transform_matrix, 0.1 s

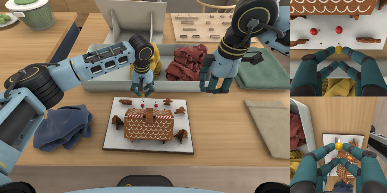R 399 -205 242, 0 0 -100, -100 0 0, 12, tips 19 -14 131, 19 15 131, -19 8 128, -19 -5 128. L 495 8 94, -2 -2 -100, 6 100 -3, 13, tips 18 15 131, 19 -14 131, -19 -7 129, -19 7 128. Base. Head 0 55. Camera 126 -2 580, 57 0 -82, 0 -100 0
right matrix: 0.003 -1.000 0.003 0.399 -1.000 -0.003 -0.001 -0.205 0.001 -0.003 -1.000 0.242; gripper: 0.012; thumb: 0.019 -0.014 0.131; index: 0.019 0.015 0.131; middle: -0.019 0.008 0.128; ring: -0.019 -0.005 0.128
left matrix: -0.998 0.060 -0.019 0.495 0.061 0.998 -0.024 0.008 0.017 -0.025 -1.000 0.094; gripper: 0.013; thumb: 0.018 0.015 0.131; index: 0.019 -0.014 0.131; middle: -0.019 -0.007 0.129; ring: -0.019 0.007 0.128
base: 0.000 0.000 0.000
head: 0.001 0.961

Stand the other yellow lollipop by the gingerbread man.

right matrix: 0.003 -1.000 0.003 0.399 -1.000 -0.003 0.000 -0.204 0.000 -0.003 -1.000 0.242; gripper: 0.000; thumb: 0.019 -0.007 0.129; index: 0.019 0.005 0.127; middle: -0.019 0.005 0.127; ring: -0.019 -0.002 0.127
left matrix: -0.999 0.053 -0.008 0.498 0.053 0.998 -0.031 0.001 0.006 -0.031 -0.999 0.081; gripper: 0.000; thumb: 0.018 0.009 0.129; index: 0.019 -0.004 0.127; middle: -0.019 -0.005 0.128; ring: -0.019 0.005 0.128
